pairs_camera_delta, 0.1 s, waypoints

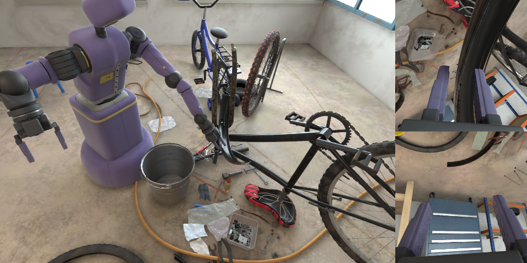R -393 51 575, 25 91 33, 80 -39 46, 68. L 118 71 1116, 59 75 30, 81 -52 -28, 25. Camera 1158, 3 -73 -68

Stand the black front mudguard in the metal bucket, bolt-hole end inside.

R: position x=+0 y=-1 z=+1 rotation rx=+0.2 ry=-0.1 rz=+0.3 | L: position x=+0 y=+0 z=+0 rotation rx=-0.3 ry=-0.4 rz=-0.3 grip=-3
